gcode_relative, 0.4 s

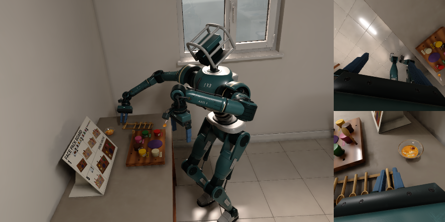R 490 -492 56, 50 58 -64, 77 -63 4, 20. L 469 299 351, 0 0 -100, 0 -100 0, 110. Base. Camera 990 1153 1017, -42 -78 -47, -85 51 -9

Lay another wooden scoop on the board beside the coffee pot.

T1 G91 G1 X-2.5 Y-2.5 Z-0.6 A0.8 B0.8 C0.0 S19.5
